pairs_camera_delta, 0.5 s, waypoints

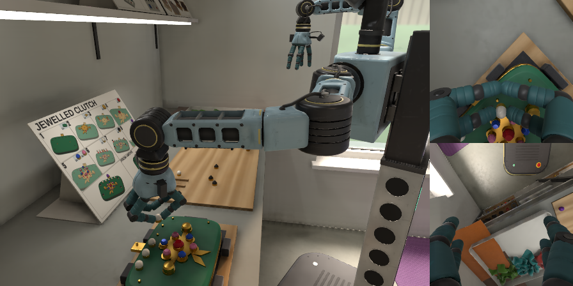R 362 -335 1272, 0 93 36, -62 28 -73, 112, tips 19 -66 131, 19 66 131, -19 66 131, -19 -66 131. L -133 167 662, -8 88 47, 84 -20 51, 0, tips 19 6 108, 19 -7 108, -19 -13 108, -19 13 109. Base. Camera 476, 0 -93 -36

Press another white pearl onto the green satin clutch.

R: position x=+0 y=+0 z=+0 rotation rx=-0.1 ry=+0.0 rz=+0.0 | L: position x=-2 y=+24 z=+1 rotation rx=-0.4 ry=+0.1 rz=+0.3 grip=+1 thumb thumb_x=+0 thumb_y=-1 thumb_z=-1 index index_x=+0 index_y=+2 index_z=-1 middle middle_x=+0 middle_y=+3 middle_z=-2 ring ring_x=+0 ring_y=-3 ring_z=-2 | base forward=+0 left=+0 turn_left=+0.0
